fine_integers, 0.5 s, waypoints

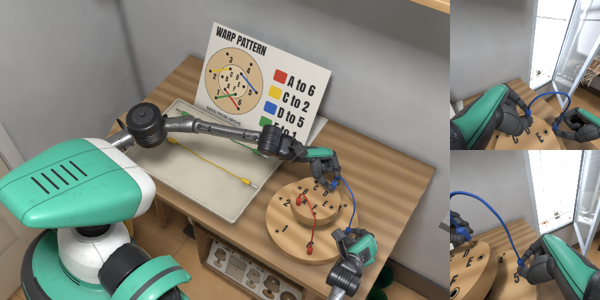R 593 -361 89, 35 67 -65, 89 -45 1, 2, tips 16 35 125, 16 59 126, 7 45 62, -10 43 56, -22 41 51. L 629 -261 187, -5 -63 -78, -99 14 -4, 2, tips 16 -34 124, 16 -58 126, 7 -45 63, -10 -43 55, -22 -42 51. Base. Camera -52 -639 1356, 38 45 -80, 72 -69 -5
59293,-36078,8913,-21481,-13227,-9889,188,1581,3496,12474,1632,5894,12610,667,4474,6244,-1004,4321,5556,-2174,4138,5085,62914,-26139,18697,16835,-19618,6406,236,1561,-3412,12416,1572,-5804,12583,671,-4492,6300,-987,-4345,5534,-2207,-4224,5072,0,0,0

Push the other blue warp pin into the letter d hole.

59301,-36083,8902,-21509,-13185,-9788,0,1690,4967,11985,1810,4519,12114,664,4479,6241,-1036,4266,5564,-2132,4136,5084,62949,-26216,18100,16836,-19620,6402,0,1739,-5536,11607,1948,-3589,11607,663,-4493,6290,-995,-4360,5496,-2171,-4229,5087,16,-4,0
